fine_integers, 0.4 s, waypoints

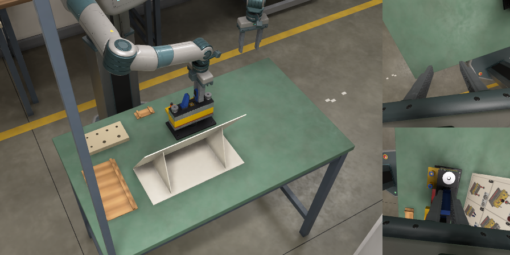R 555 13 157, 0 0 -100, 98 -21 0, 19. L 490 374 187, 0 0 -100, -41 -91 0, 68. Base. Camera 1497 -880 1506, -48 43 -77, 65 76 2
55535,1333,15711,-24370,-19770,-24,1867,48981,37382,18734,30690,-6525,-5,6795,0,0,0

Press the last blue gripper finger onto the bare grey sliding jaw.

55474,1214,14564,-24382,-19775,-19,0,48979,37405,18725,30689,-6522,-5,6795,3,0,-2
